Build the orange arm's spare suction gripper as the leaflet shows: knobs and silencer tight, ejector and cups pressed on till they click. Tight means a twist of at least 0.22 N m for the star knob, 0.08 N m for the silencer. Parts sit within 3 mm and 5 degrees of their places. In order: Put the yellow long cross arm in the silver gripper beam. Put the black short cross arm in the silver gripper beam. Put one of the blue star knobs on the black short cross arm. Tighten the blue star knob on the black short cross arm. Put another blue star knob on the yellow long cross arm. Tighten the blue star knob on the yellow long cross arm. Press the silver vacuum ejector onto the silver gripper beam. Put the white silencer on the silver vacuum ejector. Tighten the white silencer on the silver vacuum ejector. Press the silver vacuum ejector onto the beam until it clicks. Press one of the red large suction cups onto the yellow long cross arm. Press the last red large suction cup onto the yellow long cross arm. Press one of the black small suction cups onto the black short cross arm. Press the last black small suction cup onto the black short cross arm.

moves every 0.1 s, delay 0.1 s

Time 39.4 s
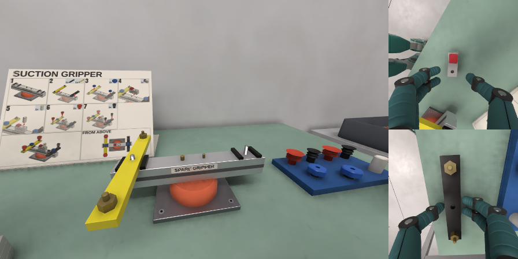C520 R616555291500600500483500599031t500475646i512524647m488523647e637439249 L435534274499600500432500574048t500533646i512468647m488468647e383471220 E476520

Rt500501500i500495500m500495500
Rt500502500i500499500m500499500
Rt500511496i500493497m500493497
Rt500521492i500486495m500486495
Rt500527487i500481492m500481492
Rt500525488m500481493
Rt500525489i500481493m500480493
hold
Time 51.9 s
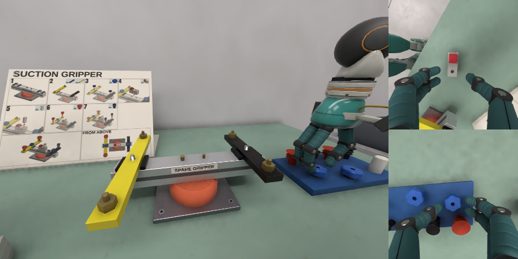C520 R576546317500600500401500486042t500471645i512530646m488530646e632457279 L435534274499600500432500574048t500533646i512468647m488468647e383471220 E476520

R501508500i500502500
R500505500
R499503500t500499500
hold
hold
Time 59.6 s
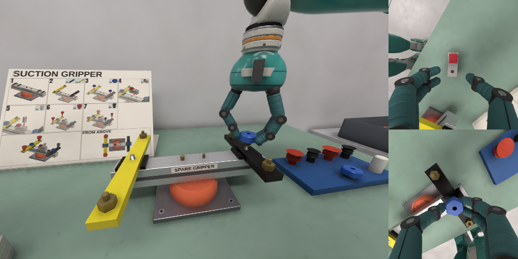C520 R531528315500600500593500464027t500479645i512522646m488522646e605468306 L435534274499600500432500574048t500533646i512468647m488468647e383471220 E476520

R500502500
R500502499
R500502499
R500502500
hold
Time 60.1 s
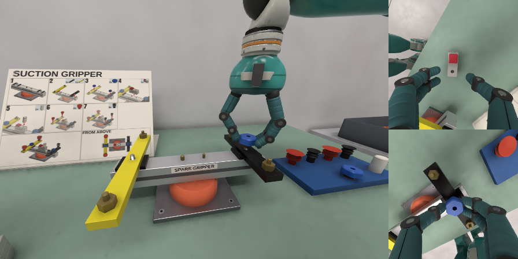C520 R531529315500600500593500464027t500479645i512522646m488522646e605468307 L435534274499600500432500574048t500533646i512468647m488468647e383471220 E476520

R500501501
Rt500517494i500486495m500484495
Rt500518494i500485495
Rt500522491i500482493m500481493
Rt500524490i500481493m500480493
R500501501
R500502501
hold
R501502501500499500500
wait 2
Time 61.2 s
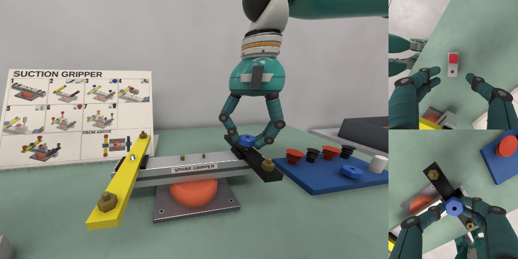C520 R531530315500600500593500464026t500479645i512522645m488522646e605469307 L435534274499600500432500574048t500533646i512468647m488468647e383471220 E476520

R500502501500510500500
R500502501500521500500
R501502501500533500500
R501503501500542500500e501497499
R501503501500547500500
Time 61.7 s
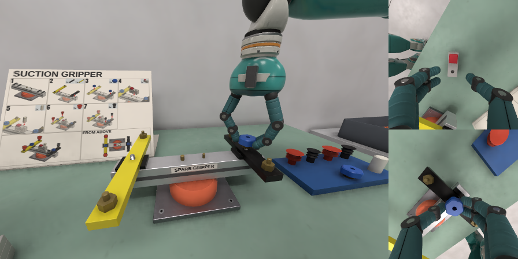C520 R531530315500600500580500440026t500479645i512522645m488522646e605469307 L435534274499600500432500574048t500533646i512468647m488468647e383471220 E476520

R501502501500547500500
R500502501500547500500
R500502501500548500500
R500502501500548500500
R500502500500548500500
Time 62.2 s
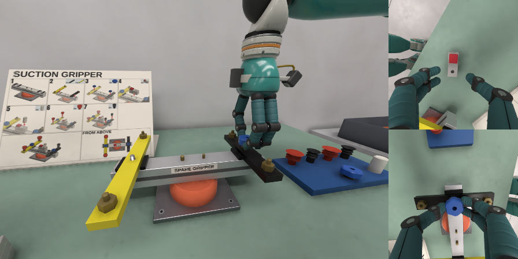C520 R531530316500600500506500400026t500479645i512522645m488522646e605468306 L435534274499600500432500574048t500533646i512468647m488468647e383471220 E476520

R500502500500548500500e500497500
R500502500500548500500
R500502500500547500500
R500502500500547500500
R500502500500548500500
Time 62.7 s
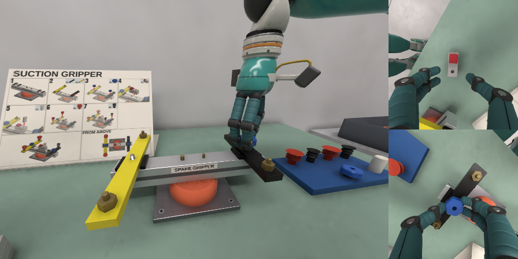C520 R532530315500600500428500431026t500479645i512522645m488522646e606467306 L435534274499600500432500574048t500533646i512468647m488468647e383471220 E476520

R500502500500548500500
R499502500500548500500e500497500
R499502500500547500500
R499502500500547500500
R499502501500548500500
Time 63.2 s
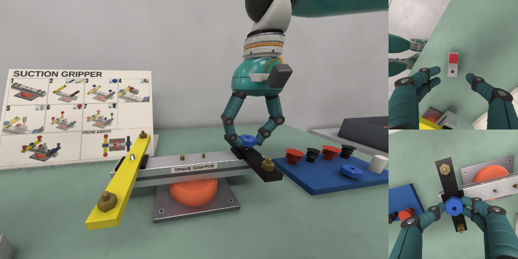C520 R532530315500600500401500511026t500479645i512522645m488522646e606466306 L435534274499600500432500574048t500533646i512468647m488468647e383471220 E476520

R499502501500548500500
R499502500500548500500
R499502501500547500500
R499502501500547500500e499497500
R499502501500548500500
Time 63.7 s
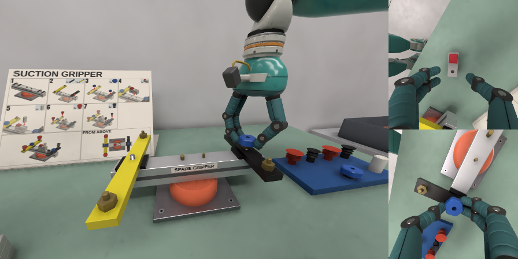C520 R532530315500600500445500583026t500478645i512521645m488521646e606466306 L435534274499600500432500574048t500533646i512468647m488468647e383471220 E476520

R499502501500548500500
R499502502500548500500
R499502502500548500500
R500502502500548500500
R500502502500546500500e500497500
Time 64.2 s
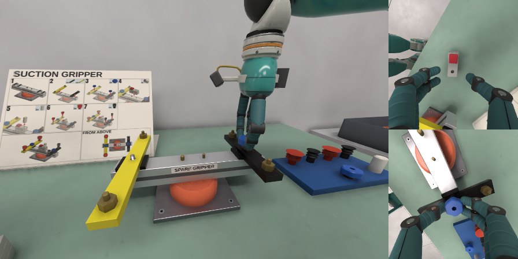C520 R531530315500600500529500596026t500478645i512521645m488521646e605466306 L435534274499600500432500574048t500533646i512468647m488468647e383471220 E476520

R500502502500538500500
R500502502500528500500
R500502501500515500500
hold
hold
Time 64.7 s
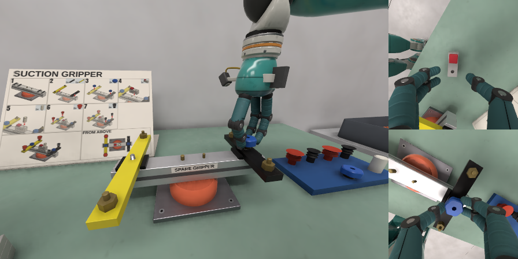C520 R531530315500600500577500564026t500478645i512521645m488521646e605465306 L435534274499600500432500574048t500533646i512468647m488468647e383471220 E476520

Rt500518493i500486495m500485495
Rt500506498i500495499m500495499
Rt500499500i500501500m500501500
Rt500498500i500502500m500502500
R500502501t500498500i500503500m500503500
Rt500497500i500504500m500504500
Rt500495500i500505501m500506501
Rt500495500m500504501
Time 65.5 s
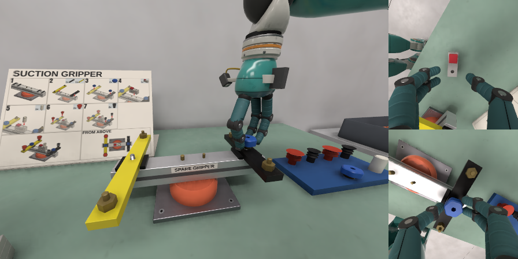C520 R531530315500600500577500563033t500474646i512524646m488525646e605465306 L435534274499600500432500574048t500533646i512468647m488468647e383471220 E476520

Rt500497500
hold
R500500500500499500500
R500500500500489500500
R500500500500477500500
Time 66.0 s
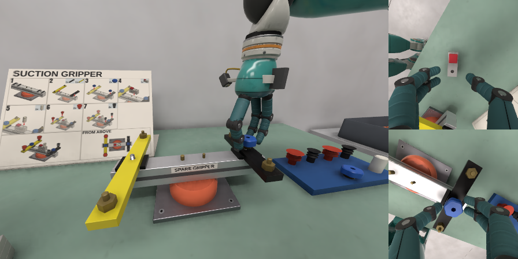C520 R531530315500600500573500568041t500470646i512528646m488529647e605465306 L435534274499600500432500574048t500533646i512468647m488468647e383471220 E476520

R500500500500463500500
R501500499500452500500
R501500499500448500500
R501500500500446500500e501499499
R500500500500446500500
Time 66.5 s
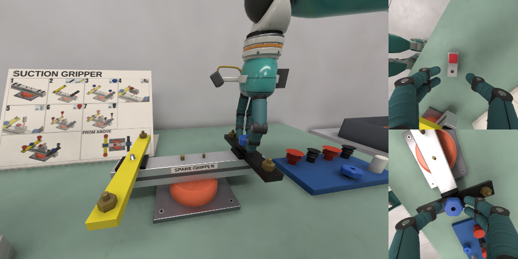C520 R532530315500600500497500600041t500470646i512528646m488529647e605466306 L435534274499600500432500574048t500533646i512468647m488468647e383471220 E476520

R500500500500445500500
R501501500499446500500
R501500500500446500500
R501500500500445500500e501498500
R501500500500446500500
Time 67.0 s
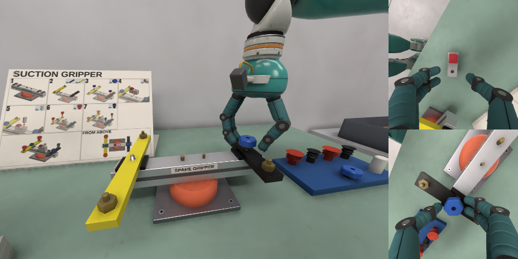C520 R532530315500600500419500559041t500470646i512528646m488529647e606467306 L435534274499600500432500574048t500533646i512468647m488468647e383471220 E476520

R500500501500446500500
R499500501500446500500
R500501501500447500500
R500500501500446500500
R500500501500446500500e499499500
